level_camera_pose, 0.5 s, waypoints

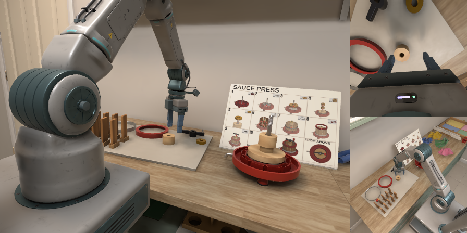R 7 254 831, -3 100 -2, 46 0 -89, 78. Base. Camera 344, 1 24 97, 100 -4 0
R502563458497600498546500411078 B500500500

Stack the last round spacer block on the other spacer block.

R496569462500600500551500414078
